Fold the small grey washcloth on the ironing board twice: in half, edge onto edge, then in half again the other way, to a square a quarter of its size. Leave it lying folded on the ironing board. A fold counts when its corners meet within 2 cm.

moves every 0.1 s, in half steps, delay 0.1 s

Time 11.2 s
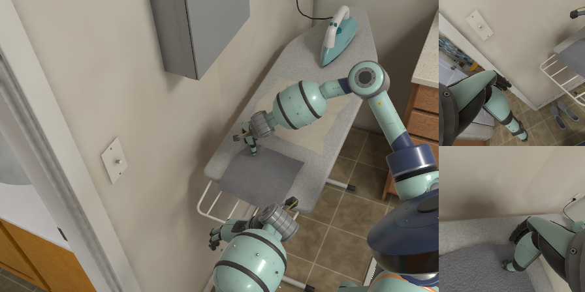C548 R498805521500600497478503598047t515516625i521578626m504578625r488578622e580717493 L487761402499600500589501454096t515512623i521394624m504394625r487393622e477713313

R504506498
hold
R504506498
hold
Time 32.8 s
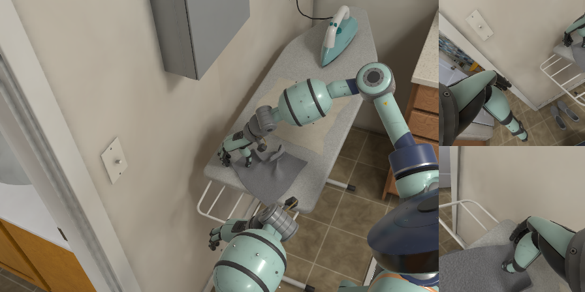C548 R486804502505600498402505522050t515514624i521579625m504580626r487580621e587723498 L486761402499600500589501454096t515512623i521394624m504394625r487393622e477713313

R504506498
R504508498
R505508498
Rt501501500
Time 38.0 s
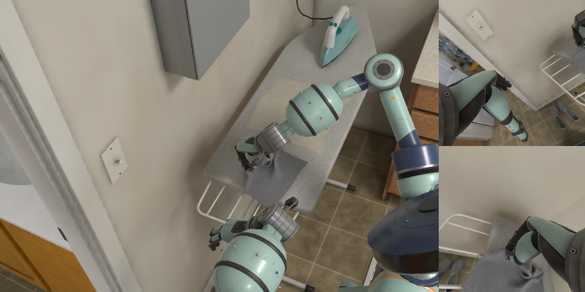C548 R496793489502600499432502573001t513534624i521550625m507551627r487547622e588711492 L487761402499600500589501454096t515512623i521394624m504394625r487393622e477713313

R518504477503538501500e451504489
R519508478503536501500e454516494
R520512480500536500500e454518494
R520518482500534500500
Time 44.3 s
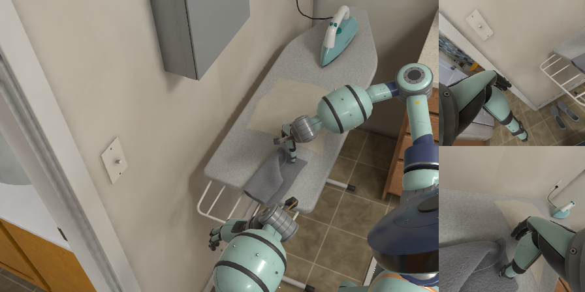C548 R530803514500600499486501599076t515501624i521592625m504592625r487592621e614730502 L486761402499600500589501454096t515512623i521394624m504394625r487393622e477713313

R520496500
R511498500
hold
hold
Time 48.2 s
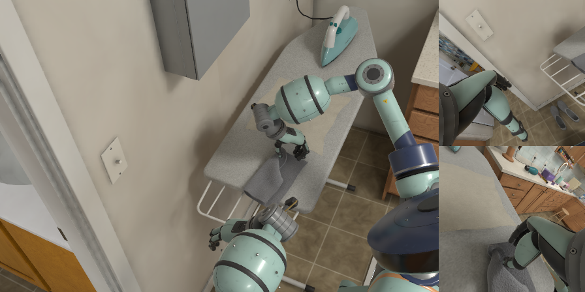C548 R528797505491600499597509522035t515522624i521572626m504572625r487573621e585717494 L486761402499600500589501454096t515512623i521394624m504394625r487393622e476713313

hold
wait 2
R504512500
R504524500
R502528499
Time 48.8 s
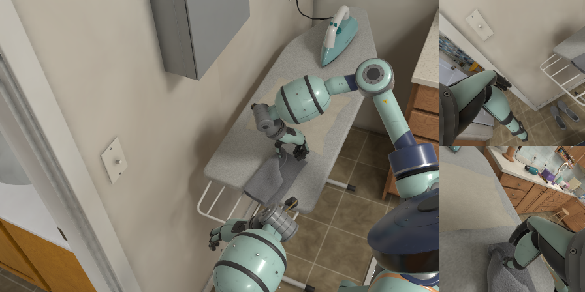C548 R528798504491600499597509522035t515522624i521572626m504572625r487573621e585717494 L486761402499600500589501454096t515512623i521394624m504394625r487393622e476713313

R499520498e461510491
R499510498
hold
hold
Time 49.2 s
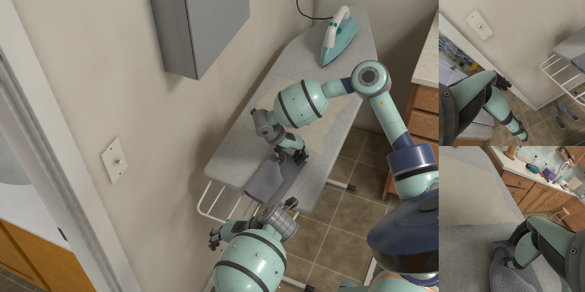C548 R527803504491600499597509522035t515522624i521572626m504572625r487573621e582718494 L486762402499600500589501454096t515512623i521394624m504394625r487393622e477713313

hold
R501500497t500502500i500497500m500498500r500499500
R498500496t500505500i500494500m500495500r500495500
R497498497
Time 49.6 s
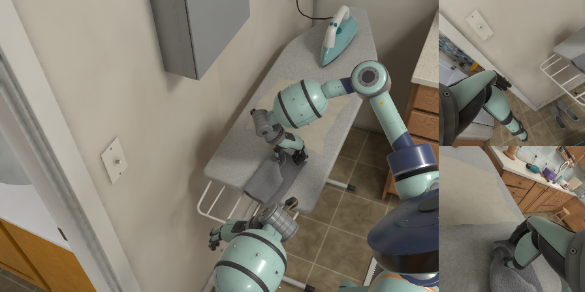C548 R527803504491600498597509522033t516523624i521571626m504571625r487572621e582718494 L486761402499600500589501454096t515512623i521394624m504394625r487393622e477713313

R497498497t499505500i500494500m500495500r500495500
R497498497t499504500i500494500m500495500r500495500
R497498497t500504500i500494500m500495500
R497498497t500504500i500494500m500495500r500495500
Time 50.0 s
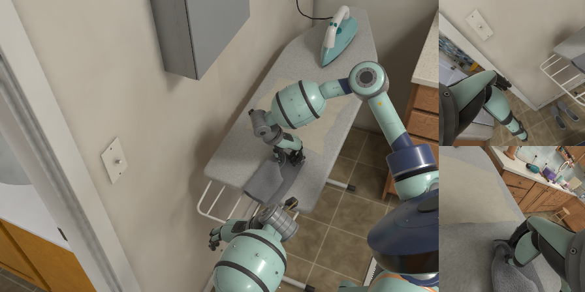C548 R525803504491600499597509522020t515529624i521563626m504564625r487565621e581718494 L486761402499600500589501454096t515512623i521394624m504394625r487393622e477713313

R497498497t500504500i500494500m500495500r500495500
R497498497t500504500i500494500m500495500r500495500
R497500497t500504500i500493500m500495500r500495500
R497500497t500504500i500493499m500495500r500495500
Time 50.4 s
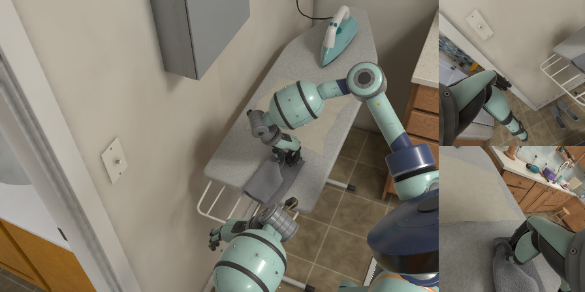C548 R524803504491600498597509522008t515534624i521556626m504558625r487560621e579718493 L486761402499600500589501454096t515512623i521394624m504394625r487393622e477713313

R497498497t499504500i500493499m500495500r500495500
Rt499504500i500493498m500495500r500495500
Rt499505500m500495500r500495500
Rt500507500i500497499m500494500r500495500
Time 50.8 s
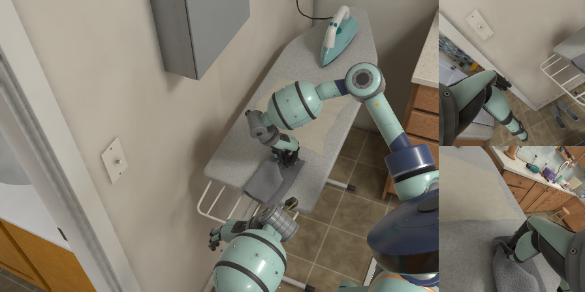C548 R523803503491600498597509522001t515536625i521552626m504553626r487554622e578718493 L486761402499600500589501454096t515512623i521394624m504394625r487393622e477713313

Rt500504499i500497499m500499499r500494500
Rt501517494i499489496m500495497
Rt503529487i498481492m501491495
Rt504537482i497477489m501488494
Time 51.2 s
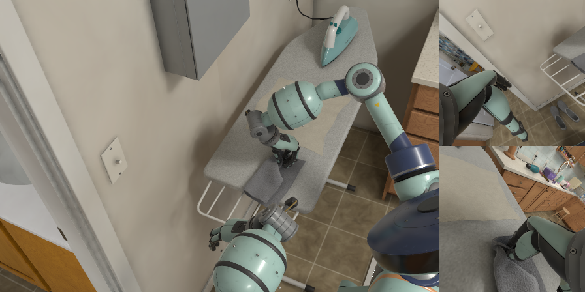C548 R523803503491600499597509522000t515537625i522552626m504551626r487547622e578718493 L486761402499600500589501454096t515512623i521394624m504394625r487393622e477713313

hold
hold
hold
R506498499500492500500
R510494502501482497500
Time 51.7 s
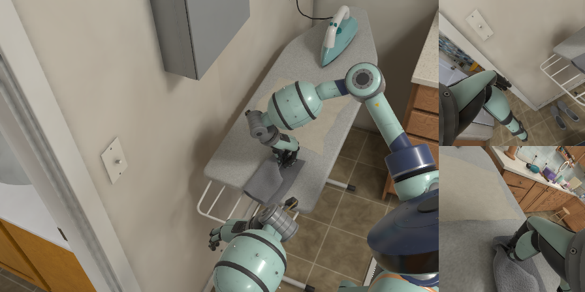C548 R523803503491600498597509523000t515538625i521551626m504549625r487547622e578718493 L486761402499600500589501454096t515512623i521394624m504394625r487393622e477713313

R515492504501472497500
R517490503501466497500
R519490503501464497500
R518490505503464497500
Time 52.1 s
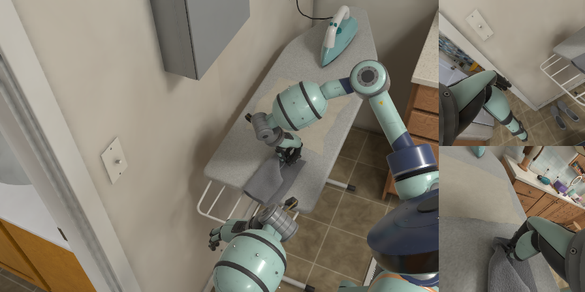C548 R526802504493600497590507543000t515538625i521551626m504549625r487547622e581716493 L486761402499600500589501454096t515512623i521394624m504394625r487393622e477713313

R516492506503464497500
R513492505503462497500
R513494505503462497500
R513496505503464497500
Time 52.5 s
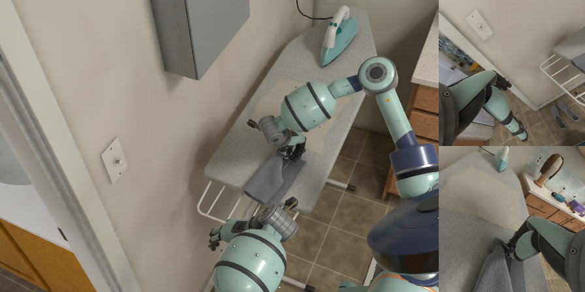C548 R528801506497600497575504566000t515539625i521551626m504549625r487547622e586714493 L486761402499600500589501454096t515512623i521394624m504394625r487393622e477713313

R512498503502464499500e505508506
R512498503502462499500e510510509
R511498506504462498500
R511498506504464498500
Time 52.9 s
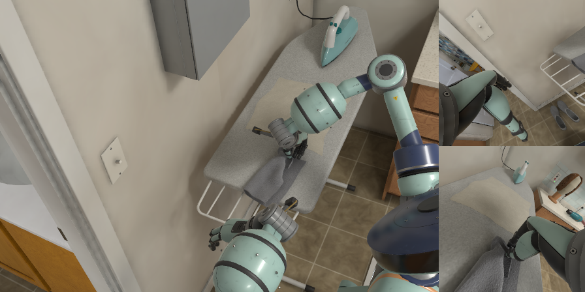C548 R530800507498600498554503584000t515539625i521551626m504549625r487547622e593714495 L486761402499600500589501454096t515512623i521394624m504394625r487393622e477713313

R511498504504468498500
R510498502504472498500
R508498503502480499500
R505498502500488500500
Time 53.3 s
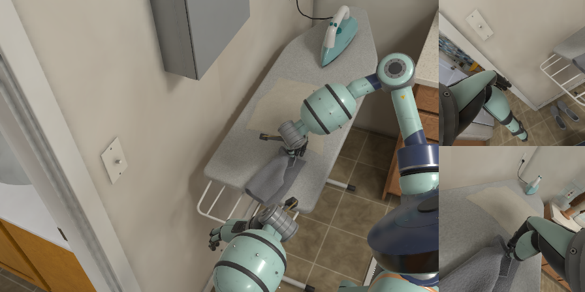C548 R532800508500600500534500594000t515539625i521551626m504548625r487547622e599715496 L486761402499600500589501454096t515512623i521394624m504394625r487393622e477713313

hold
R504498498
hold
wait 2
R509498505500492500500
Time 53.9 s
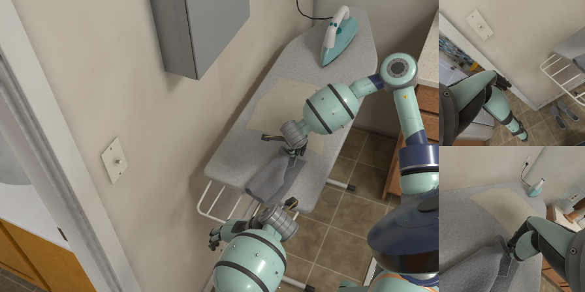C548 R532800508500600500530500595000t515539625i521551626m504548625r487547622e600715496 L486761402499600500589501454096t515512623i521394624m504394625r487393622e477713313

R511498510502486499500
R515498515502480499500
R514498518500478500500
R516500517500478500500
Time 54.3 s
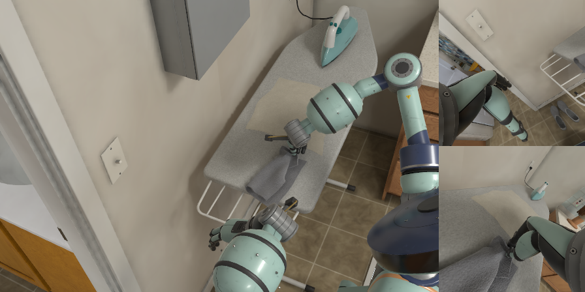C548 R533800510500600500521500598000t515539625i521551626m504548625r487547622e605716497 L486761402499600500589501454096t515512623i521394624m504394625r487393622e477713313

R516498517502480499500
R512498512502484499500
R509498509500488500500
hold
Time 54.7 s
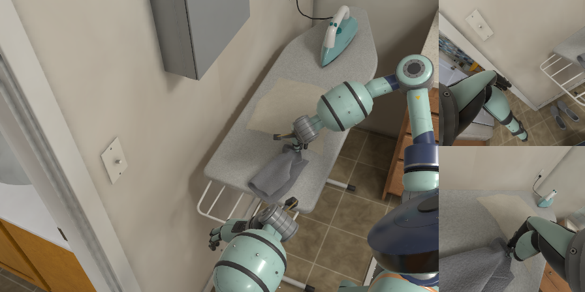C548 R535801513500600500507499600000t515539625i521551626m504548625r487547622e612720498 L486761402499600500589501454096t515512623i521394624m504394625r487393622e477713313

hold
hold
R505498498500508500500
R505500498500518500500
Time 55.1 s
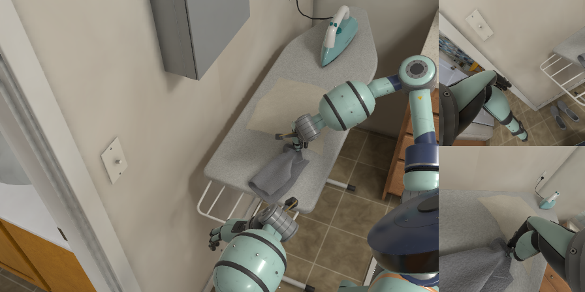C548 R536801514500600500504500600000t515539625i521551626m504548625r487547622e614721498 L486761402499600500589501454096t515512623i521394624m504394625r487393622e477713313

R504500498500528500500
R502500499498534501500
R502500499498538501500
R504500498498538501500
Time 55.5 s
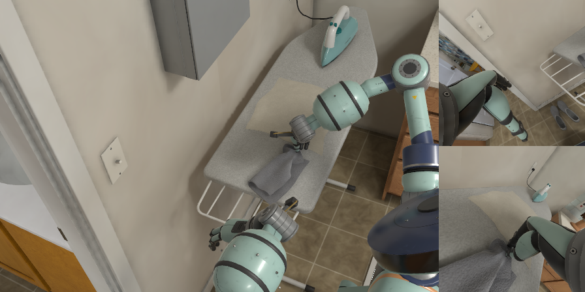C548 R536801514500600500519500598000t515539625i521551626m504548625r487547622e608718498 L486761402499600500589501454096t515512623i521394624m504394625r487393622e477713313

R504500498498538501500
R505500498498540501500
R504500498500540500500
R504500498501538502500
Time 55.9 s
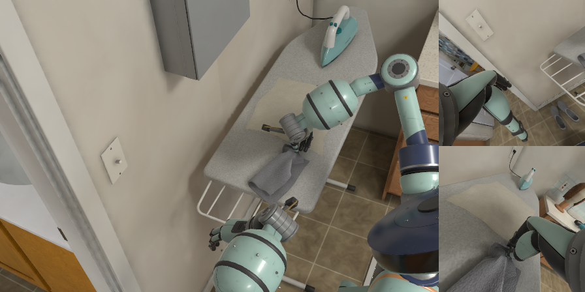C548 R536801514499600499546502589000t515539625i521551626m504549625r487547622e601717497 L486761402499600500589501454096t515512623i521394624m504394625r487393622e477713313

R504502498499540503500
R504500498498540501500
R504500498498538501500e452514500
R504500498498536501500
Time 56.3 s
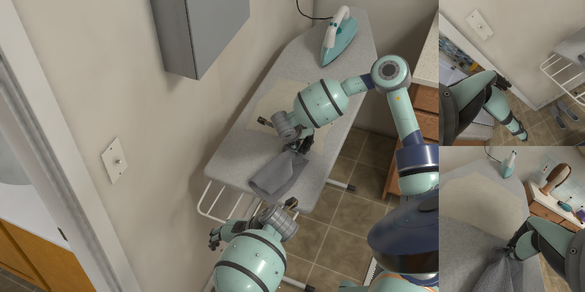C548 R536802514498600499570502572000t515539625i521551626m504549625r487547622e595716496 L486761402499600500589501454096t515512623i521394624m504394625r487393622e477713313

R504502498498532501500
R502500499500526500500
R504500498500518500500
R504498498500510500500
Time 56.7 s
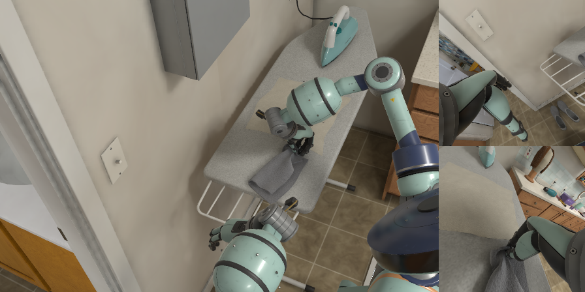C548 R536802513498600498586503550000t515539625i521551626m504549625r487547622e591718496 L486761402499600500589501454096t515512623i521394624m504394625r487393622e477713313

hold
hold
hold
hold
R504498500501492502500
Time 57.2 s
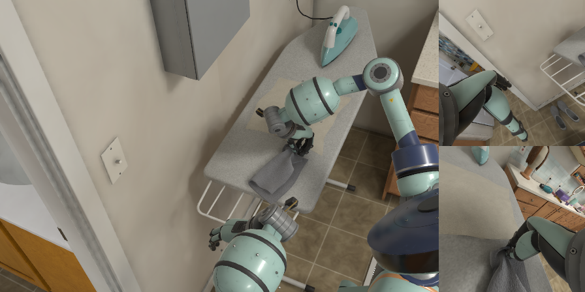C548 R536802513498600498589503546000t515539625i521551626m504549625r487547622e591718496 L486761402499600500589501454096t515512623i521394624m504394625r487393622e477713313

R504496500501482502500
R504496498502474499500
R502496499502466499500
R503494501502462499500
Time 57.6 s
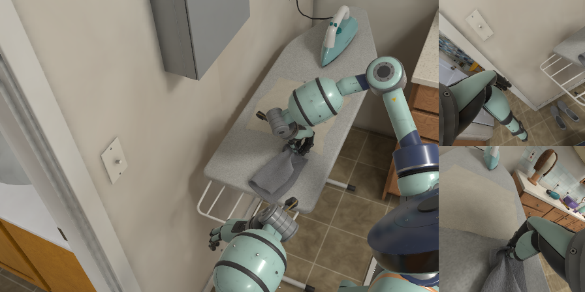C548 R536802513498600499581503559000t515539625i521551626m504548625r487547622e593717496 L487761402499600500589501454096t515512623i521394624m504394625r487393622e477713313

R503494501502462499500
R504494500504464498500
R504494498504464498500
R502496499502462499500
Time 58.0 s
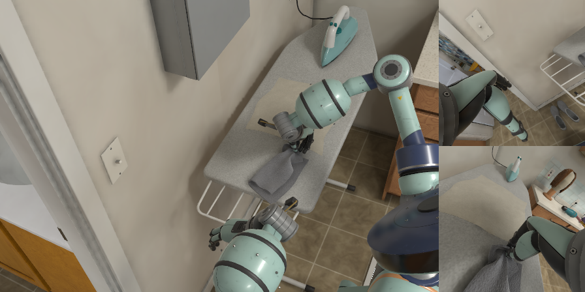C548 R536801514499600500561501579000t515539625i521551626m504548625r487547622e597716496 L486761402499600500589501454096t515512623i521394624m504394625r487393622e477713313

R502496499502462499500
R504496500502462499500e507510506
R503496501502462499500
R503496501500462500500
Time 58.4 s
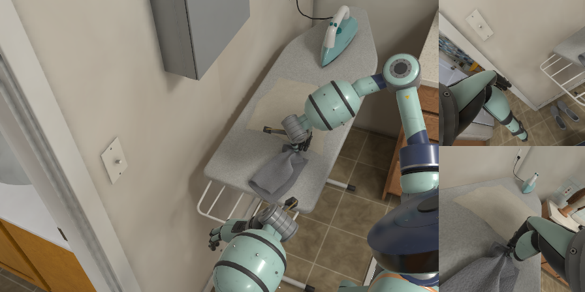C548 R535801514499600500536500593000t515539625i521551626m504548625r487547622e603717497 L486761402499600500589501454096t515512623i521394624m504394625r487393622e477713313

R504496498500464500500
R504498498502464499500
R503498501502462499500
R503496501500462500500
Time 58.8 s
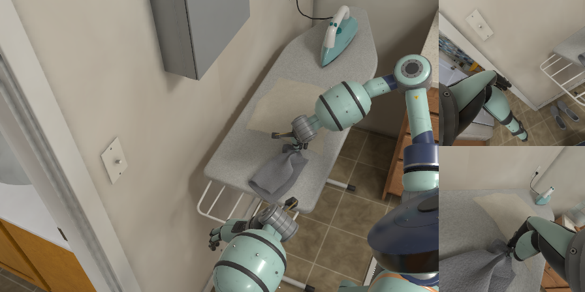C548 R535801514500600501510499600000t515539625i521551626m504548625r487547622e611719498 L486761402499600500589501454096t515512623i521394624m504394625r487393622e476713313

R504496500500462500500
R506498499500464500500
R504498500500464500500
R505496502500462500500
